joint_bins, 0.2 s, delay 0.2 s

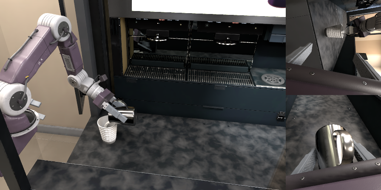R joints 20 52 120 -91 57 -34, 309 -510 164, -19 -82 -53, -94 0 34, 82. L joints -8 71 119 98 76 59, 318 -102 135, -4 -96 -26, -36 -23 91, 110. Torso joints 810. Camera -543 -725 857, 82 14 -56, 16 -99 -1

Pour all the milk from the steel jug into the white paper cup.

122 135 126 129 140 136 167 128 128 128 128 128 128 255 128
